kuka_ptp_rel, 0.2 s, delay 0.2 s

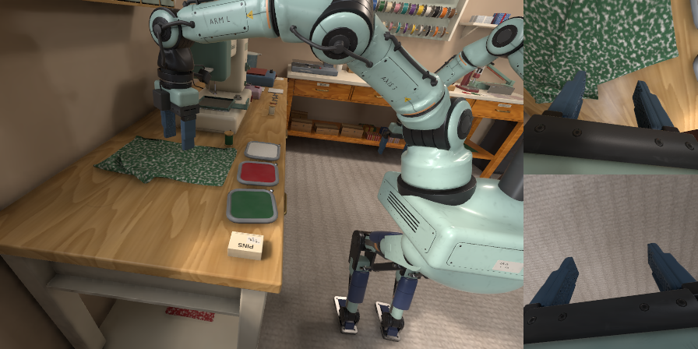R joints -38 52 -23 95 -7 34 27, 364 3 685, 0 0 -100, 0 100 0, 94. L joints -53 -42 -115 57 -34 74 68, -108 750 864, 0 6 -100, -57 -82 -5, 64. Torso joints 242. Camera -609 525 1118, 84 3 -55, 10 -99 9

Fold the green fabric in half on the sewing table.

L: PTP_REL {A1 -1.19, A2 -1.68, A3 -1.70, A4 -5.86, A5 0.21, A6 2.54, A7 4.06}
L: GRIP(75.2)
